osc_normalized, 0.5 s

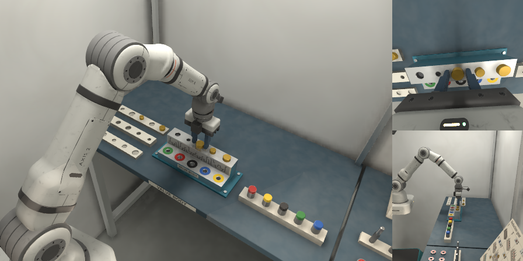R 614 -137 98, 1 0 -100, -16 -99 0, 39. Base. Camera -104 -415 850, 68 28 -67, 42 -90 5

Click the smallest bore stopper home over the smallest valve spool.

[0.000, 0.007, 0.089, 0.000, 0.000, 0.000, 0.29, 0.000, 0.000, 0.000]
